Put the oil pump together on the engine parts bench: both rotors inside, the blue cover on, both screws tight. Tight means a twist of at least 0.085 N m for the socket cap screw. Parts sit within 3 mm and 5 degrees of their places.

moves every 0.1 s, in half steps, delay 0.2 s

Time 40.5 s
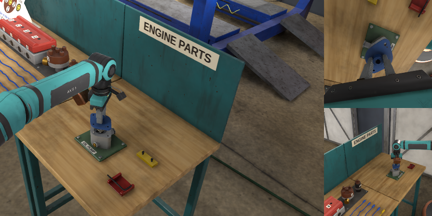C537 R463703494500600500482500402028

R500530498
R497526496
R500520498
R500514498
R500508498
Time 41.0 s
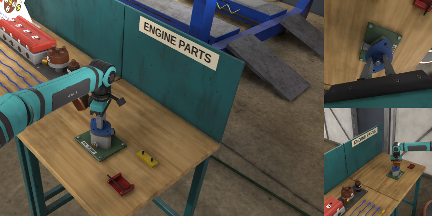C537 R464709494500600500482500402028

hold
hold
hold
R497498496500500500518
hold
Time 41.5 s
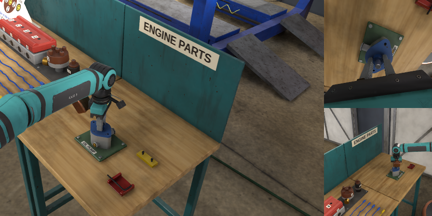C537 R464712494500600500482500402028

hold
R500498498
hold
R500498498
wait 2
R500486498
R500470498
R500442498
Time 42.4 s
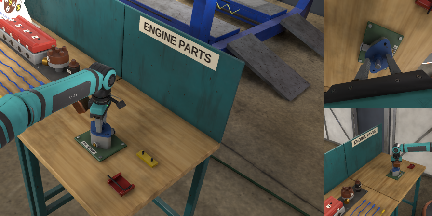C537 R463712494500600500482500402046

R504416497504498497478
R524398496520492488500
R547398491537486479500
R582430482547480467500
R609472471545480465500
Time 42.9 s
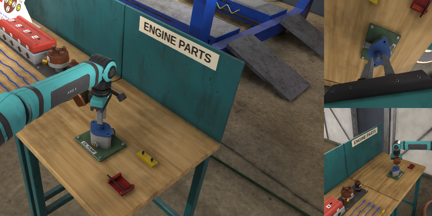C537 R464702494502600503483503402024

R625520465529480470500
R627554457508484481500
R620580454484486497500
R609594452468486511500
R596598454460486522500
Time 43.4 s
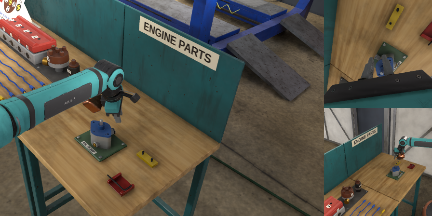C537 R483696489517595527498527404024

R581594457460488526500
R563582464465492523500
R549568470475494517500
R533550480485498511500
R521536487
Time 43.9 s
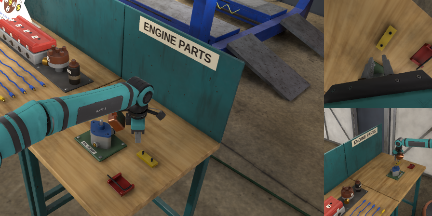C537 R502714482505600507505506400024

R510520493
hold
hold
hold
hold
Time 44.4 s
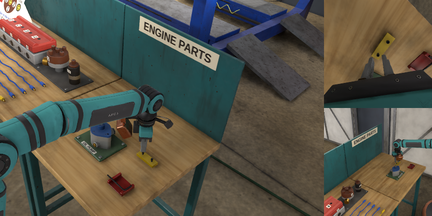C537 R506721479500600500505500400024

R498504498
R498510498
R500520498
R500526498
R500524498
R500518498
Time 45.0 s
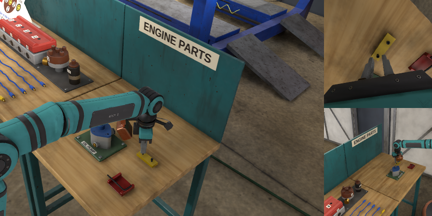C537 R506724479500600500505500400024

R498510498
hold
hold
hold
R500498496500500500476
